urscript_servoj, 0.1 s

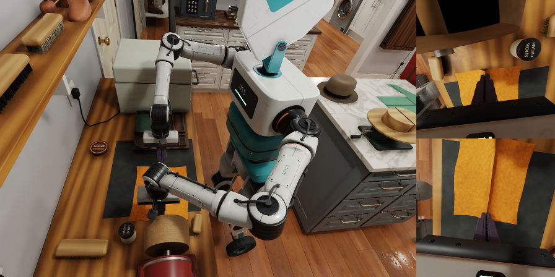R joints 102 10 -118 90 -77 59 -4, 450 7 40, 2 10 -100, 98 -20 0, 3. L joints 88 45 -100 92 93 -76 125, 490 220 40, -2 -10 -99, 98 -20 0, 2. Torso joints 402. Base. Camera 529 623 830, -29 -65 -71, -95 30 11
servoj([1.7752, 0.1734, -2.0513, 1.5752, -1.3406, 1.0361, -0.0694]) # right
rq_move(250) # right
servoj([1.5420, 0.7926, -1.7463, 1.6134, 1.6286, -1.3202, 2.1789]) # left
rq_move(250) # left
set_torso([0.402])
set_base([0.000, 0.000, 0.0000])

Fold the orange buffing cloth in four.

servoj([1.7874, 0.1892, -2.0465, 1.5890, -1.3349, 1.0452, -0.0736]) # right
rq_move(244) # right
servoj([1.5507, 0.7825, -1.7393, 1.6139, 1.6332, -1.3325, 2.1893]) # left
rq_move(244) # left
set_base([0.000, 0.000, 0.0001])
